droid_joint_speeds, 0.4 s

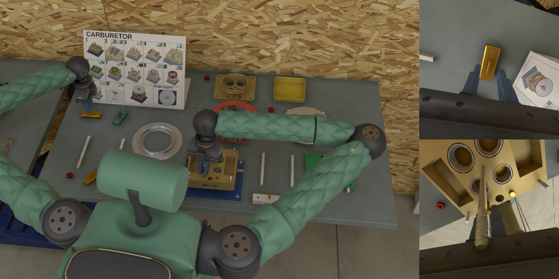R joints 97 41 -87 138 110 -87 -73, 440 -62 120, -21 4 -98, -17 -99 0, 9. L joints 109 69 -112 107 -85 84 -46, 718 474 57, 0 0 -100, 99 13 0, 30. Torso joints 530. Base. Camera -575 -334 1512, 63 15 -76, 21 -98 -2

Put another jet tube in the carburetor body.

[-0.03, 0.00, -0.02, 0.01, -0.05, 0.01, 0.00, 1.00, 0.00, 0.00, 0.00, 0.00, 0.00, 0.00, 0.00, 0.73, 0.000, 0.000, 0.000, 0.000]
